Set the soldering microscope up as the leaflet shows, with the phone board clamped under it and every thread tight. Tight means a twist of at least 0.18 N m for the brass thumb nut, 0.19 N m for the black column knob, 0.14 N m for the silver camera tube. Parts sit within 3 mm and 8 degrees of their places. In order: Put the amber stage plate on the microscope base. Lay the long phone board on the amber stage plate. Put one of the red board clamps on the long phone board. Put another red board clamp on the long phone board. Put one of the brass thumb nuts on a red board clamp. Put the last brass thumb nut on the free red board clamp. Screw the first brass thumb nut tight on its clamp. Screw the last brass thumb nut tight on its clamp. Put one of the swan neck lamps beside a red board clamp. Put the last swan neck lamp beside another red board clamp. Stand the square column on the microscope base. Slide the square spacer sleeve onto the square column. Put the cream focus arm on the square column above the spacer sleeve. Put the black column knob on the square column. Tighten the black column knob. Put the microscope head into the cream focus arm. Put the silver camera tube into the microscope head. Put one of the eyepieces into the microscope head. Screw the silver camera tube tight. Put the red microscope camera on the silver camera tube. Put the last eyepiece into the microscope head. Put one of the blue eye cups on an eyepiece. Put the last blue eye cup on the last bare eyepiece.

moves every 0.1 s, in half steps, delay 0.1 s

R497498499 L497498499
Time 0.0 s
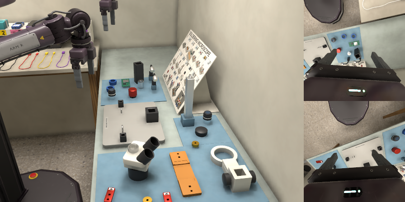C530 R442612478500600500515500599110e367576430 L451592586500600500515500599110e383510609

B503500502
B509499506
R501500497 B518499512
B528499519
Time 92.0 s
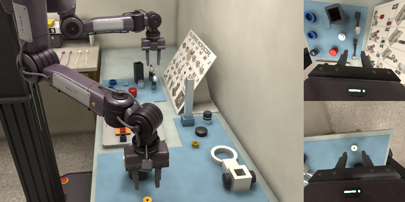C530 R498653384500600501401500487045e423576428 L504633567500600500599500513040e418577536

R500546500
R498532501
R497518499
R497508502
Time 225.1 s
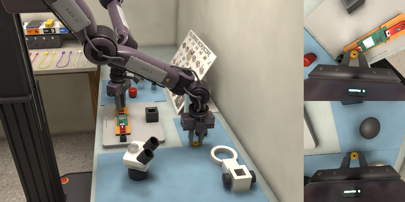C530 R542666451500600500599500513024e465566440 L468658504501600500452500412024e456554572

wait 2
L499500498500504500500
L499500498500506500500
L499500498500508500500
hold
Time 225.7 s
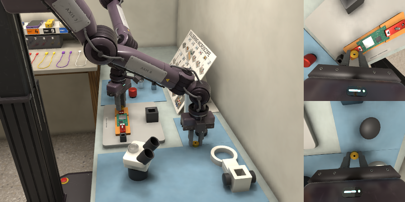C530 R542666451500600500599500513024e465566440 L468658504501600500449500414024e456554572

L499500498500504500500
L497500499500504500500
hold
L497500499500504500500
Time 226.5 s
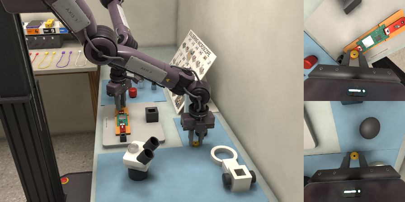C530 R542666451500600500599500513024e465566440 L468658504501600499445500416024e457554572

L499500498500504500500
L499500498500504500500
L499500498500504500500
L500500500500508500500
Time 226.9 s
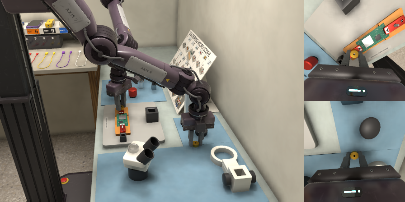C530 R542666451500600500599500513024e465567440 L468658504501600499443500418024e457554572

L498500501500510500500
L498500501502510499500
L498500501502510499500
L498500501500510500500
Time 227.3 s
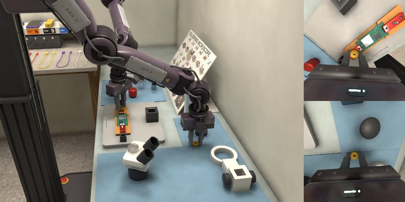C530 R542666451500600500599500513024e465566440 L468658504501600500438500422024e458553572

L498500501500510500500
L498500501500512500500
L497500499500512500500
L497500499502510499500
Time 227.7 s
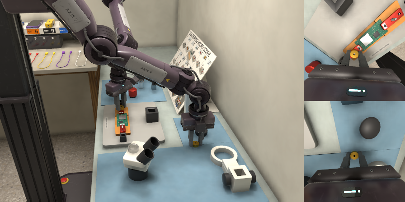C530 R542666451500600500599500513024e465566440 L468658504501600499432500426024e459552572

L497500499502510499500
L499498498500510500500
L497498499500510500500
L497498499500498500500
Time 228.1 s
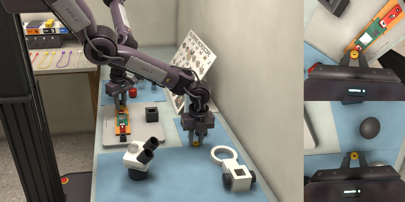C530 R542666451500600500599500513024e465567440 L468658504501600500428501430024e459552571

hold
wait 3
L499498498500498500515
L499498498500498500511
hold
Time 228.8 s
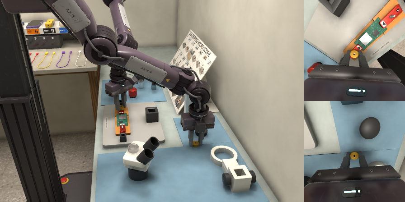C530 R542666451500600500599500513024e465567440 L468658504501600500430501429024e459552571

hold
hold
hold
L498500501
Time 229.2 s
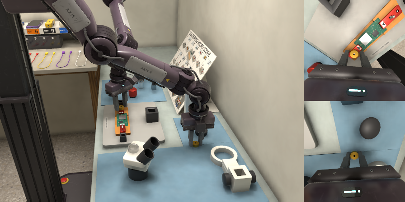C530 R542666451500600500599500513024e465566440 L468658504501600500430501428035e459552571

hold
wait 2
R496490498 L497492499
R493480497 L499484498
R492468498 L500476500
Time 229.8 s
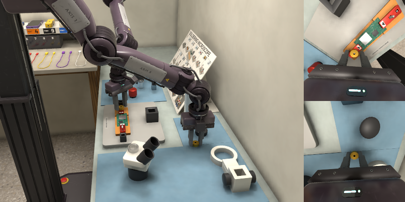C530 R541664450500600500599500513024e463568440 L469657504501600500430501428035e459552572

R492460498 L498468501
R490454499e477514487 L499462503
R487454499500498500500 L499460503500500500505
R482460498500490500500 L501462504
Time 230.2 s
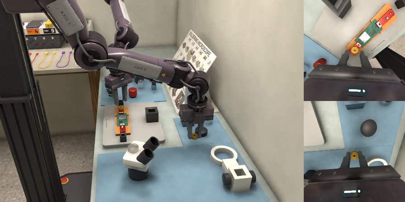C530 R539654450500600500599500515024e455571438 L469648505501600499430500428035e460549574

R479468497500482500500 L500468507500498500500
R473478499500474500500 L502474511500486500500
R468484500500468500500 L504480517500476500500
R467490498500466500500 L506486520500472500500
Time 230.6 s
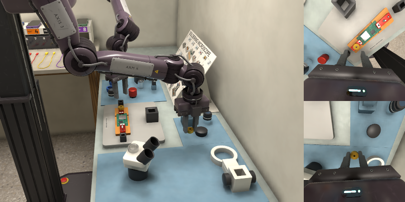C530 R533649450500600500593500536024e448574434 L470642508501600499440500420040e459547578

R467492498500466500500 L507488522500472500500
R468492500500464500500 L509490525500472500500
R468490500500464500500 L508492526501472502500
R468490500500466500500 L508492526501472502500
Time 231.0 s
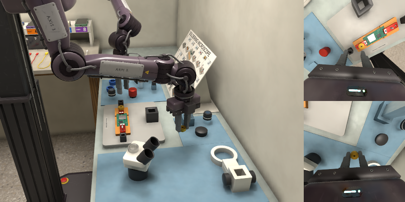C530 R526648450500600500580500560024e441576430 L472640513501600500459500409040e456546582

R467492501500466500500 L509490525500472500500
R466494499501466502500 L509490525500472500500
R466492499501466502500 L508492526500472500500
R468492500500466500500 L508492526500472500500
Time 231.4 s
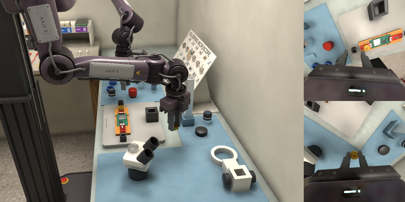C530 R520646450500600500564500577024e434577427 L474639519501600500477500403040e453544586

R468494500500464500500 L509492528500472500500
R468494500500464500500 L509492525500474500500
R469492501500466500500 L508492523500472500500
R471492503500466500500 L508492523500472500500
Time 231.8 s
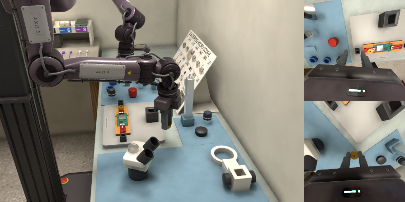C530 R513645451500600500538500593024e428577424 L477637525501600500501500400040e450542590

R472496505500466500500 L509490525500472500500
R472498505500466500500 L508492526500472500500
R473498506500466500500 L509492525500472500500
R474498508500466500500 L508492526500472500500
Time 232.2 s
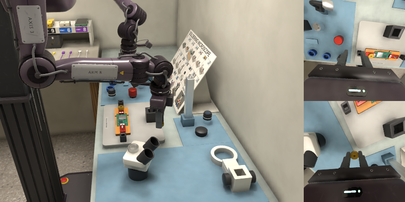C530 R507644452500600500515500599024e423576421 L479636530501600500520499402040e447540593

R476498507500464500500 L509492525500472500500
R476498507500464500500 L508494523500472500500
R474500508500466500500 L510494522501472502500
R475500509500466500500 L513494523501472502500
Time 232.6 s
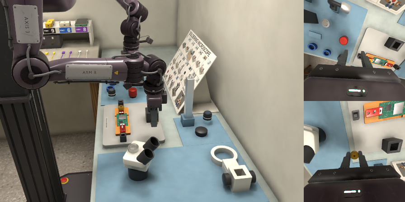C530 R502644454500600500487500599024e420576418 L481634536500600500541500409040e444538595

R478500510501466502500 L514494524500474500500
R478502510501466502500 L513494523500474500500
R478502510500466500500 L512496521502472499500
R477502508500466500500 L512496521502472499500
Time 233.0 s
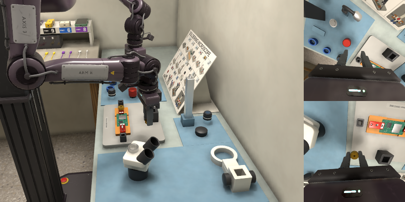C530 R497645457500600500461500592024e418575416 L484633541500600500560500420040e443537597

R477502508502466499500 L514496522500472500500
R477502508502466499500 L514496522500472500500
R475500509500464500500 L515496519500472500500
R476500511500464500500 L516498520500472500500
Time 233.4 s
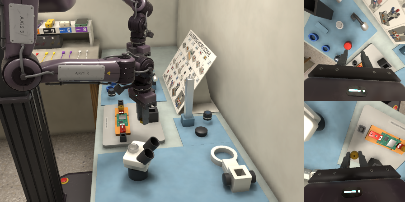C530 R492645459500600500438500578024e416575413 L488633546500600500576500435040e442536598

R478500510500466500500 L516498520500472500500
R478500510501466502500 L516498520500472500500
R476500511500466500500 L516498523502472499500
R476500511500466500500 L514498522502472499500
